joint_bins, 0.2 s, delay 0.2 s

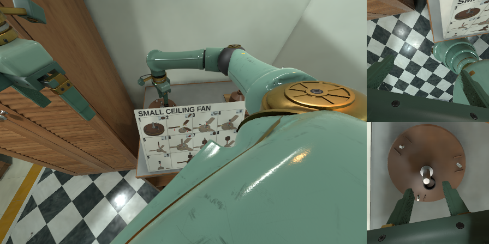R joints 77 49 -82 82 109 -99 -16, 526 -329 927, 0 -1 -100, 98 -19 0, 49. L joints 120 12 -89 92 153 -117 58, 404 -4 1208, 0 0 -100, -89 -46 0, 110. Torso joints 369. Base. Head -46 54. Camera 106 -52 1396, 40 -42 -81, -72 -70 0

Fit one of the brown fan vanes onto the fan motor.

124 156 128 156 127 131 138 107 128 128 128 128 128 128 128 255 128 128 128 128 128 128
